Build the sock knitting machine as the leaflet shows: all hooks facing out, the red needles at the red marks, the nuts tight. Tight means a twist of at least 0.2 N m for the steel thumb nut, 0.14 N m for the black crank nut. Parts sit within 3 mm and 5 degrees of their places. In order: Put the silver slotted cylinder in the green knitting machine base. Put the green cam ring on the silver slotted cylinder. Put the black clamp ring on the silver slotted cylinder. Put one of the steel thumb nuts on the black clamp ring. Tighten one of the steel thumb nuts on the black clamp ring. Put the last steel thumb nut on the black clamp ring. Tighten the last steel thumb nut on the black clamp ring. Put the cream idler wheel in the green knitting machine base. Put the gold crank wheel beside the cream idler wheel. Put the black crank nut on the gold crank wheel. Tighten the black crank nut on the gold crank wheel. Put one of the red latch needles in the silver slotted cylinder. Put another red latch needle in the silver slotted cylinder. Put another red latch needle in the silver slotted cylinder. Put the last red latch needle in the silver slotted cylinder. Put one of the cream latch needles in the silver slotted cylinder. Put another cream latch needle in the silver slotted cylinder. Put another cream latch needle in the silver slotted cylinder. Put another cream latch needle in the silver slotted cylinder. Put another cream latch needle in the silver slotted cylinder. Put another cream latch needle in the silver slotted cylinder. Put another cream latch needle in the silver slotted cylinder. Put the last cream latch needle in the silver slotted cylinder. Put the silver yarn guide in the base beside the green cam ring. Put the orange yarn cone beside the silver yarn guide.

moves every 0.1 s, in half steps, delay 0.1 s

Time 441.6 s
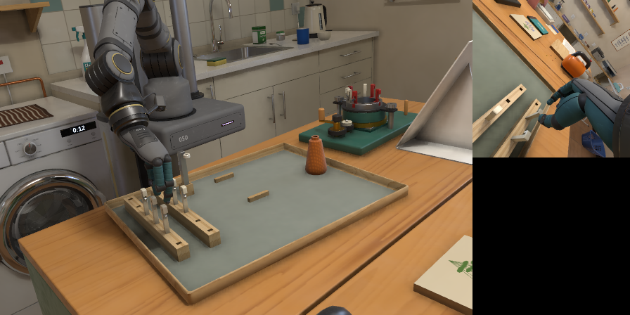C521 R460575412500600500557500418013t513521604i513558605m506537562e441495502

hold
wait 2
R500512500
R500522502
R500530502
R500530500
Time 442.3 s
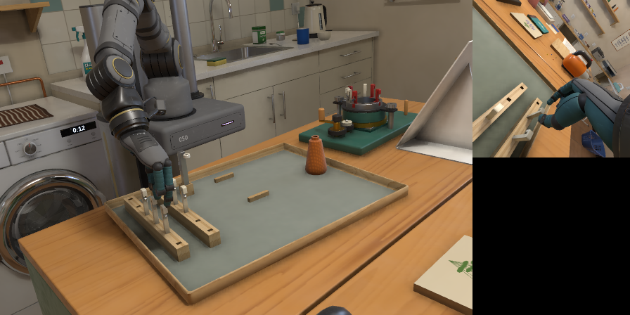C521 R460577412500600500557500418013t513521604i513558605m506537562e441496502

hold
hold
R502506500
Rt500502500i500497500
Rt500504500i500495500
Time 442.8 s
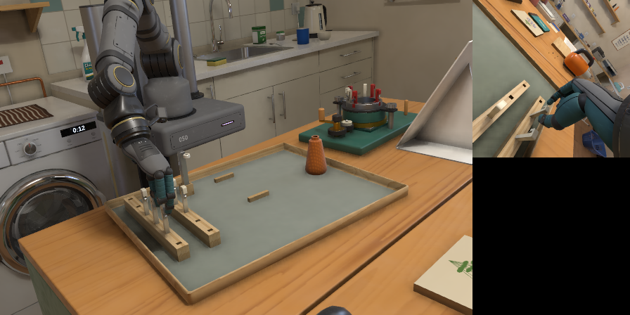C521 R460580412500600500557500418013t513522604i513558605m506537562e440497501

R500502500i500495500
Rt500504500i500495500
Rt500503500i500495500
Rt500503500i501495500
Rt500503500i501494500
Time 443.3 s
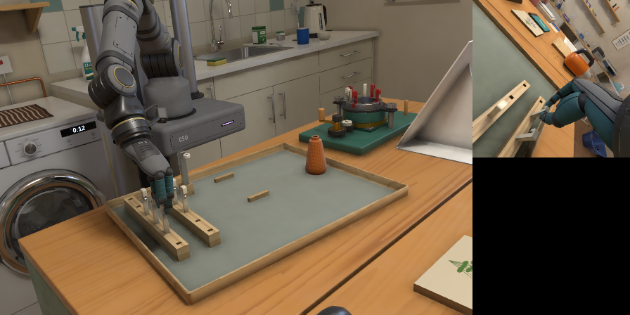C521 R460580412500600500557500418004t513527604i513550606m506537562e440497501

Rt499500500i501496500
Rt500503499i500495498m500500499
Rt501508497i501492496m500500497
Rt501512497i501491496
Rt501511497m500500497
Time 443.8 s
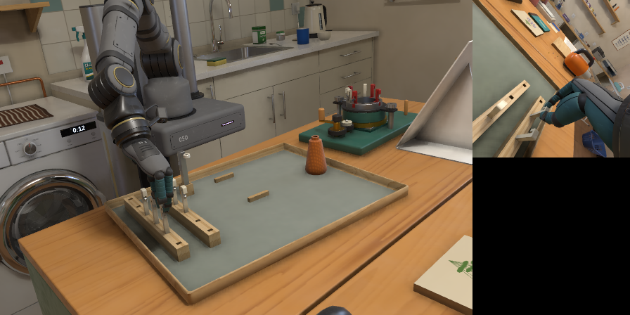C521 R460580412500600500557500418002t513527604i513547605m506537561e440497501

Ri502491497m500500497
hold
Rm500500497
hold
hold
R500482500t501508498m500500498
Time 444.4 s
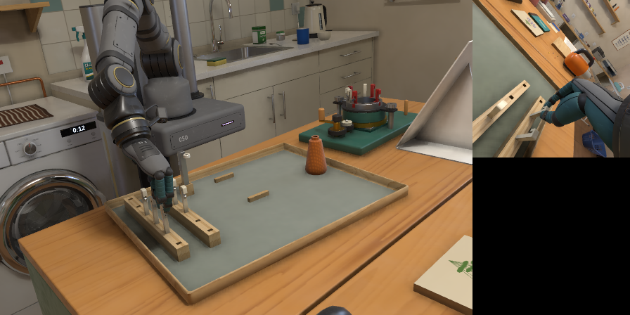C521 R460580412500600500557500418002t513528604i514548605m506537556e440497501

R500460500t501507498i500492497m500500498
R500436500m500500498
R502422502500498500500t501507498i500493498m500501498
R509406510500494500500i501494498
R521394521502490500500t501506498
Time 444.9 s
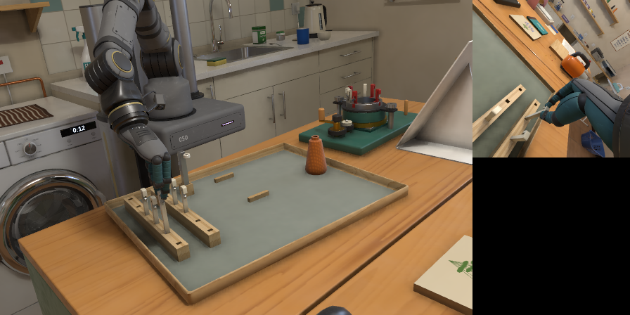C521 R460572412500600500557500418002t513528604i513548605m506538553e441494503

R540392540502486500500
R557396559500482500500m500499501
R575410578500480500500
R587424589500478500500
R594440597502476498500
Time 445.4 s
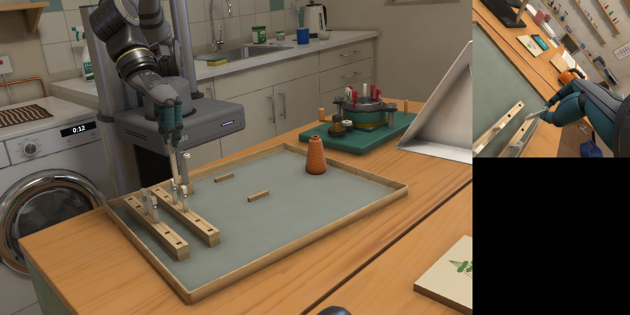C521 R468552419500600500565499424002t513528604i513548605m506538553e444485513

R598452603502476498500
R598462609502474498500
R601472613500474500500
R602482612500472500500
R604492610500472500500
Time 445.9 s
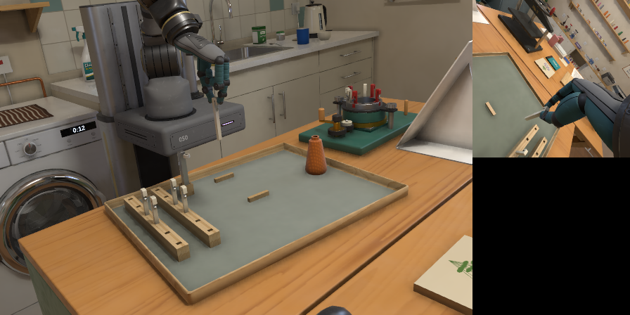C521 R487542439501600500576499435002t513528604i513548605m506537554e446477528

R604498610502470500500
R604502610502470500500
R602502612502470498500
R604500612500470498500
R604500612500470498500
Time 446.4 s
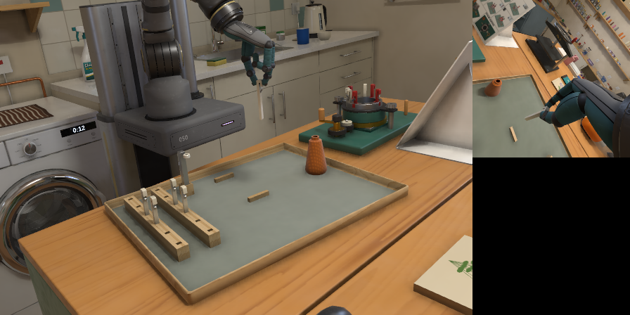C521 R508541460501600500587499451002t513528604i513548605m506537554e448475537

R606500612500470498500
R606500612500468500500
R606498610500468500500
R606498610500468498500
R604500612500470498500
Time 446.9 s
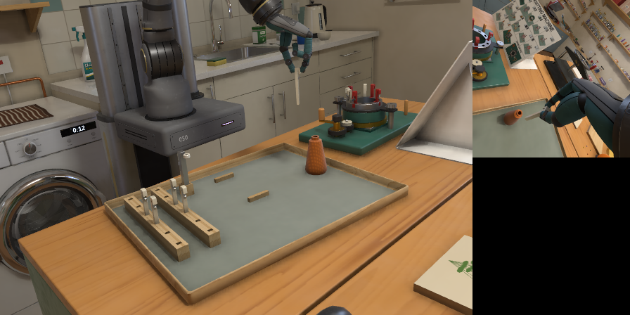C521 R529540482502600500595498470002t513528604i513548605m506537554e450474541

R601502613500470498500
R599504613500472498500
R599504613500472498500
R599506613500472498500
R601510613500472498500
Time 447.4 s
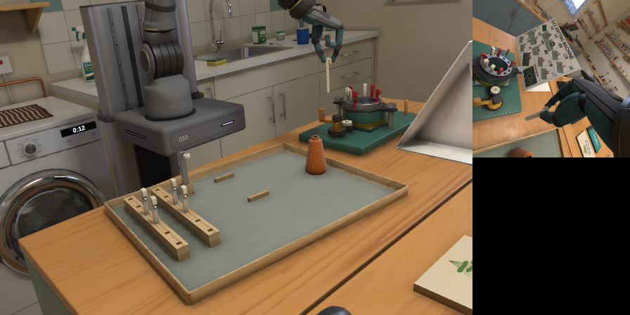C521 R549540503502600500599498489002t513528604i513548605m506537554e455475540

R603514614500474498500
R605522614500474498500
R602526612500476498500
R600534609500478498500
R596542605500480498500
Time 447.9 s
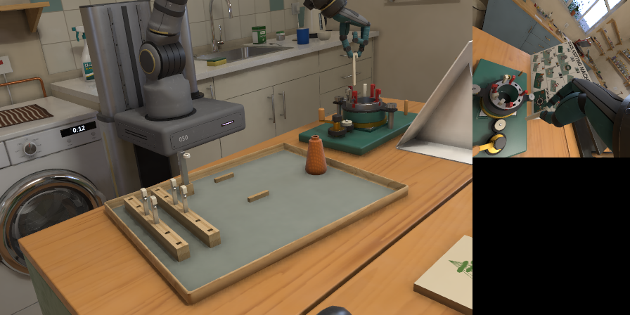C521 R569543525503600500600497507002t513528604i513548605m506537554e467480536

R587552593500482498500
R575560580500484498500
R553562557500488498500
R532558534500492498500
R515542517
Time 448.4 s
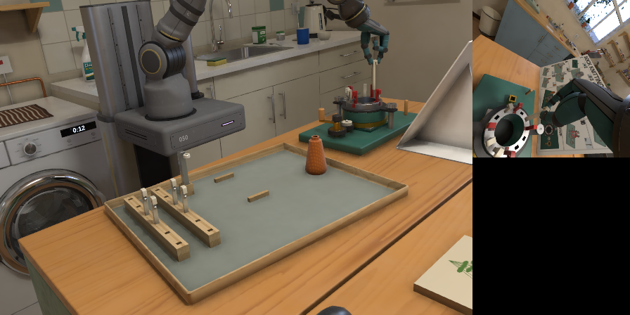C521 R586552542503600500598497519002t513528604i513548605m506537554e483489536

hold
hold
hold
hold
R500500498
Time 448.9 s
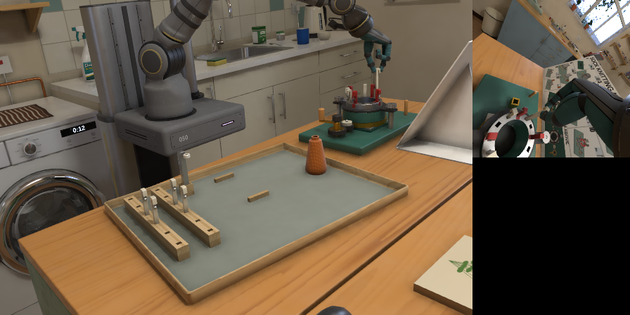C521 R588557544504600500598497521002t513528604i513548605m506537554e486492536

hold
hold
hold
R504502498500498502500
R508500498498498502500
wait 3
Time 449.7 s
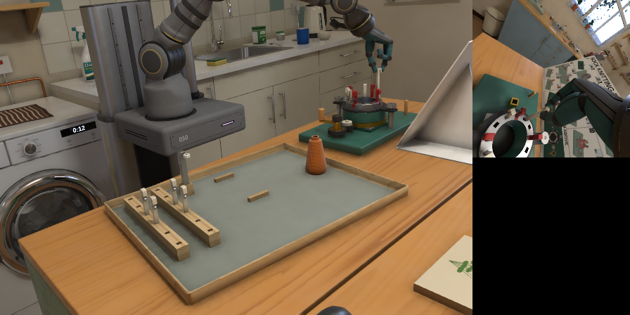C521 R589557544503600499598497522002t513528604i513548605m506537554e487492536

R500502500
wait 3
R500502500500500502500
R500504500502502504500
hold
hold
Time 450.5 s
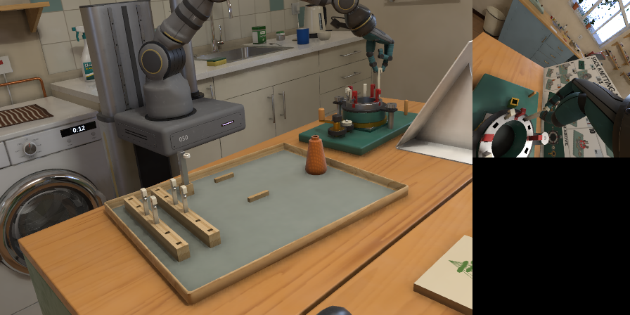C521 R589557544502600500598499522002t513528604i513548605m506537554e487493537

R498508500
R498516498
R500516498
hold
hold
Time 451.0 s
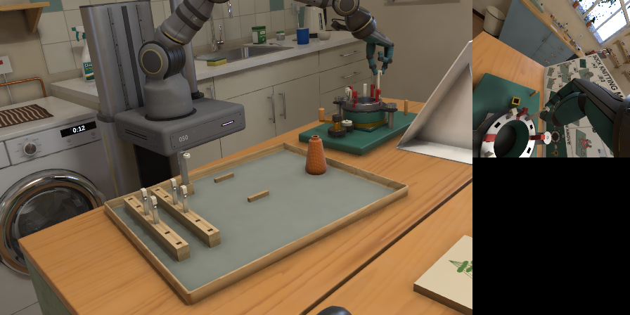C521 R589559544501600500598499521002t513528604i513548605m506537554e488493536

hold
hold
R498514500
R496528500
R498542500
R498546498
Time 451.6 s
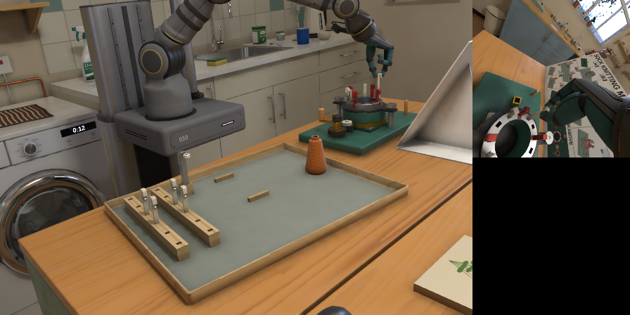C521 R589561544501600500598499521002t513528604i513548605m506537554e488494536

R500546498
R500540498
R500528498
hold
hold
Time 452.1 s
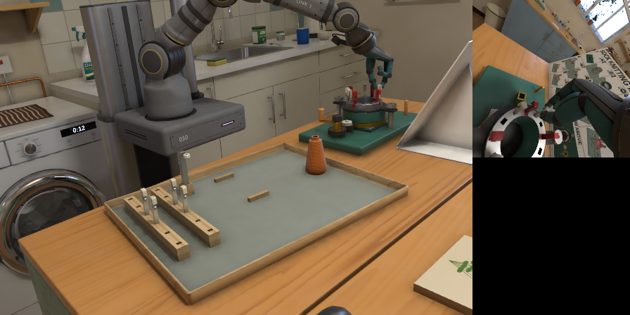C521 R589569544501600500598499521002t513528604i513548605m506537554e490496535

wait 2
R500502500t501503499i501497499
Rt500499500i500500501
Ri500501500
Rt500498500i500501500
Rt500498500i500502499
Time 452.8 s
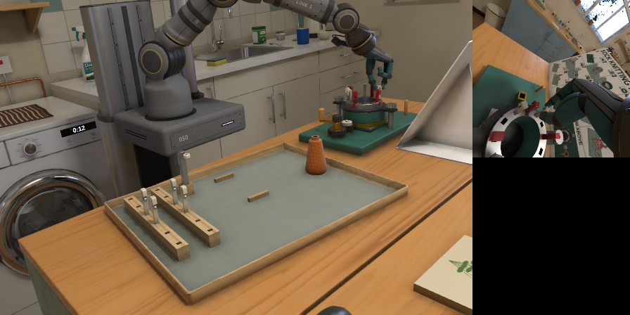C521 R589569544501600500598499521004t513526604i513549606m506537554e490496535

Rt500497500i499503500
Rt500496500i499507500m500500502
Rt500497500m500500504
Rt500499500
Rm500498504
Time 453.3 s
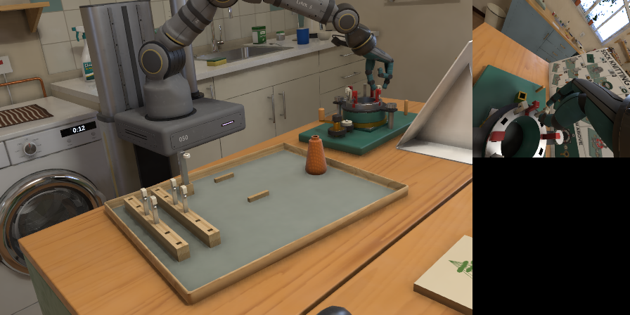C521 R589569544501600500598499521012t513522604i513556605m506537556e490496535

Rm499499504
hold
hold
R496484496m500500502
R492470492
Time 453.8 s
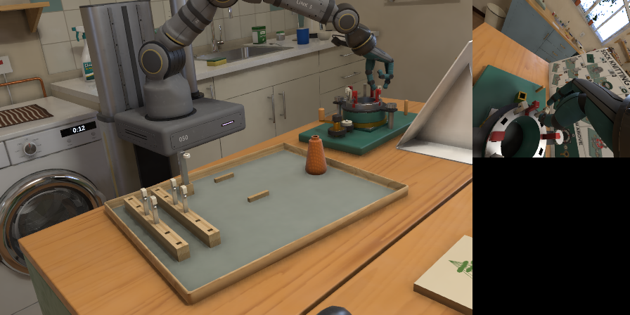C521 R589569544501600500598499521011t513522604i513557606m505536561e490496535

R481466483500504500500m500501501
R466474470500506500500m500501501
R443482445500510500500
R421488422500514500500
R402490403500518502500
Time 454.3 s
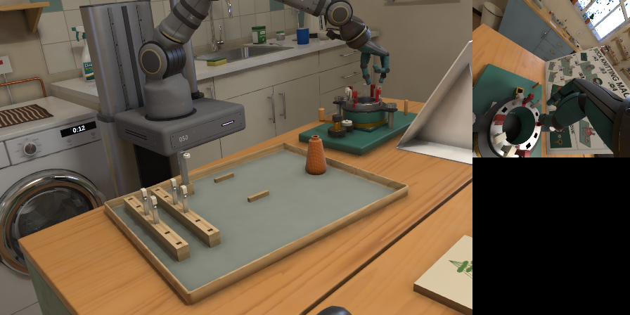C521 R583564539501600500598499518012t513522604i513557606m505537562e485492534

R394492394500522502500
R390492394500524502500
R388494396500526502500
R388498396500528502500
R386502396500528502500t500499501
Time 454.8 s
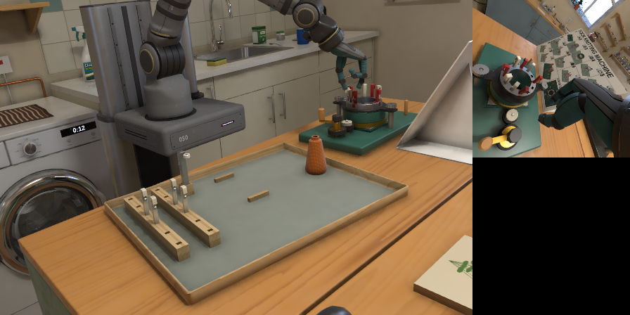C521 R563562520501600500600499503012t513522604i513557606m505537562e469482531

R386506392500530502500
R384506392500530502500t500499500
R384506392500532502500
R386504392500532500500i500501500
R386502392500532500500
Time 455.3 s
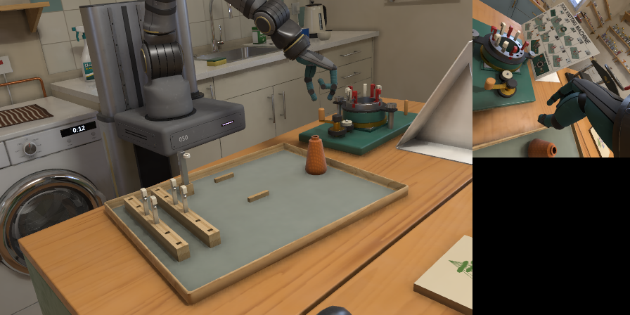C521 R540562499501600500598499482013t513521604i513557606m505537562e455477533

R386500394500534500500
R384502396500534502500
R384504398500534502500
R384504396500534502500
R386502394500534502500
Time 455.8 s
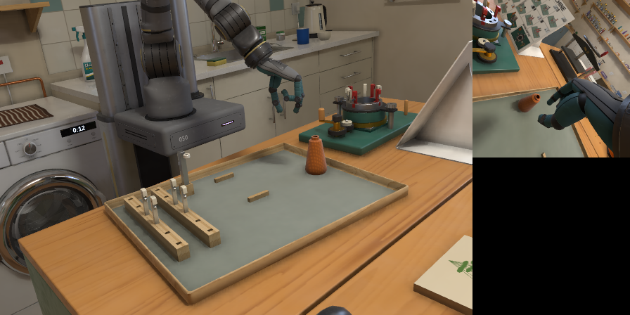C521 R518562479501600500592499461013t513521604i513558606m505537562e449475537

R388500392500532500500
R388500390500532500500
R386502390500532500500
R386502390500532502500
R388506392500532502500
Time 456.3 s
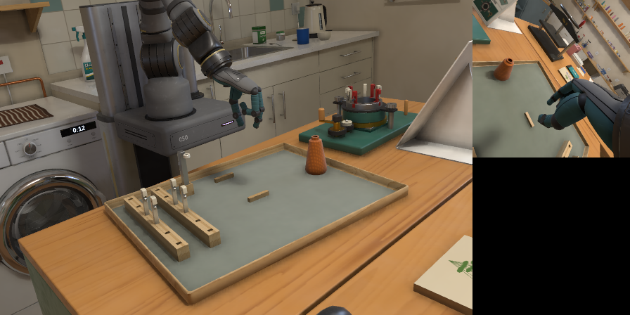C521 R496562459501600500581499442013t513521604i513558606m505537562e445475533

R390508394500530502500
R388516396500528500500
R388522396500528500500
R388528396498526500500
R390532398498524502500
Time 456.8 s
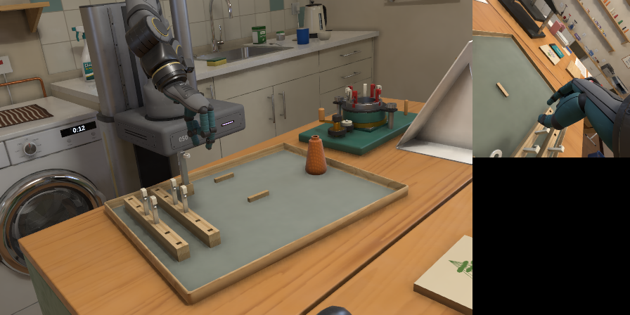C521 R474564439501600501569500427013t513521604i513558606m505537562e441479524

R398540404498522502500
R411548415500518500500
R434552436500514500500
R460552458498510500500
R481538479
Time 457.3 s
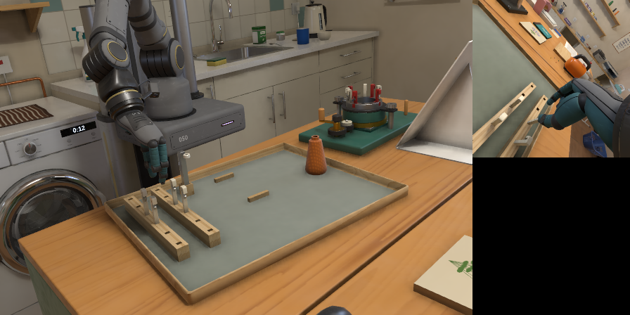C521 R456572422501600501559500419013t513521604i513558606m505537562e435487511

hold
R498510496
hold
hold
hold
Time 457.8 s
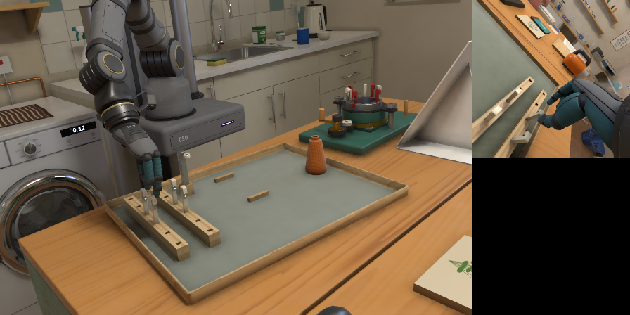C521 R454575420500600500557500418013t513521604i513558606m505537562e434490508

hold
R498510504
R496520506
R496528506
R498528504
R500520502
R500512500
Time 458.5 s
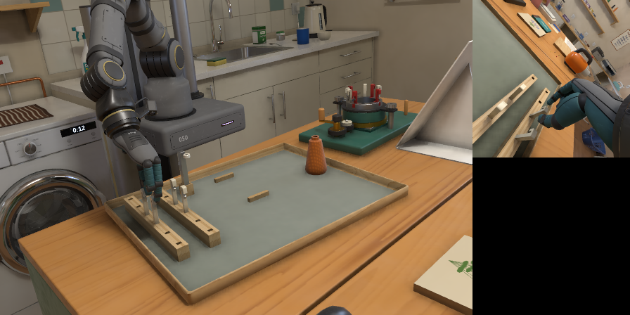C521 R454579421500600500557500418013t513521604i513558606m505537562e433491507

hold
Rt500503500i500496500
Rt500505500i500494500
Ri500494500
Rt500504500i501494500
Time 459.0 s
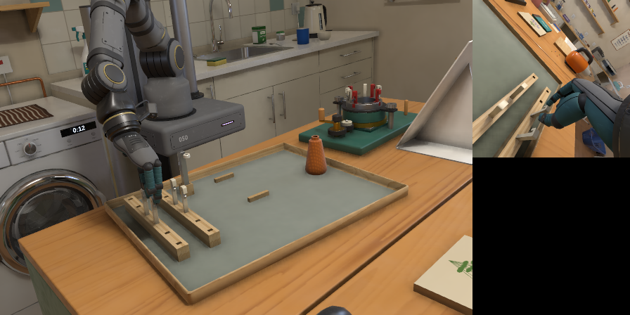C521 R454580421500600500557500418008t513524604i513554606m505537562e433491507

Rt500504500i501494500
Rt500504500i501494500
Rt500502500
Rt500503499i500495498m500500499
Rt500507497i501491496m500500497
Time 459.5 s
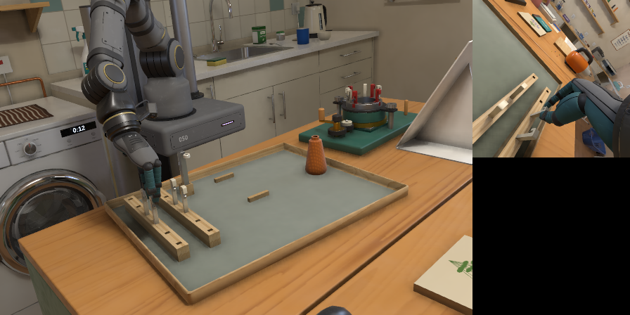C521 R454580421500600500557500418003t513527605i514549606m505537562e433491507

Rt501511496i502488495
Ri502489496m500500497
Ri502489496m500500497
hold
Rm500500497
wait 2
R500480500t501509498i502490497m500500498
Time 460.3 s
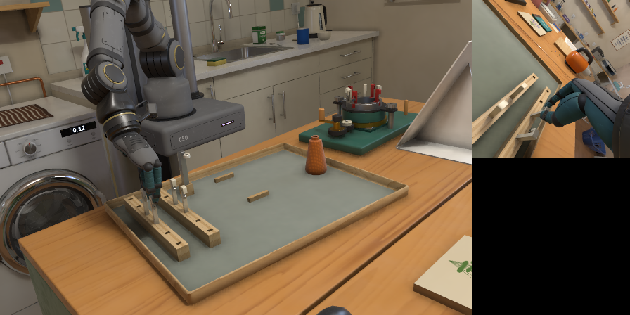C521 R454580421500600500557500418002t513528604i514548605m505537556e433491507

R500458500t500508498i501491497m500500498
R500436500m500500498
R502420502t501507498i501492497m500501498
R511402509502496500500
R523386519502494500500
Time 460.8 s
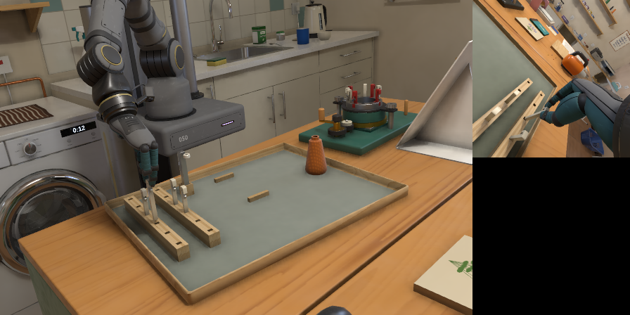C521 R454570421501600500557499418002t513528604i514547606m505538553e434488510

R540378536500490500500i501493498
R555384553500490500500
R574404572500488500500
R591430585500488500500m500499501
R604458596500486500500
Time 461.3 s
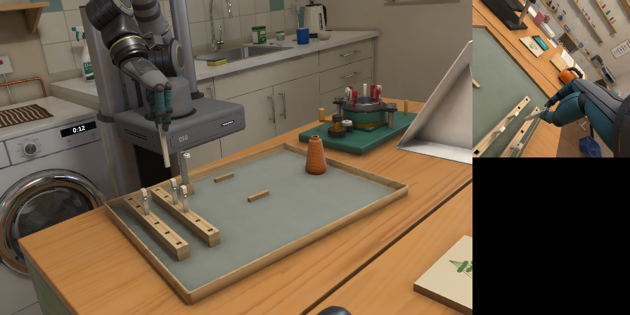C521 R463548430500600499562499422003t513528604i514548606m505538553e439480522

R612478604500484500500
R616492608502484498500
R616496608502484498500
R616498608502484498500
R616498604500484500500
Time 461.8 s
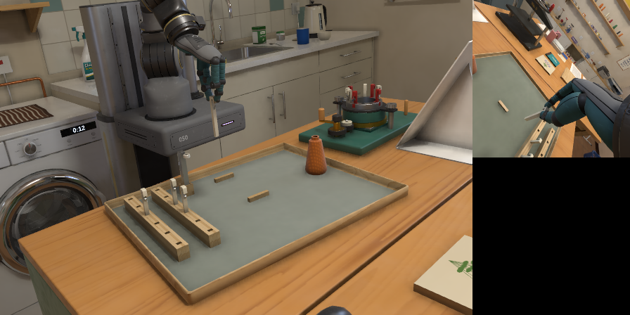C521 R486544449501600499570499428002t513528604i514548606m505537554e444474537

R616502604500484500500
R618504604500482500500
R618504604500482498500
R618502602500482498500
R616500602500482498500
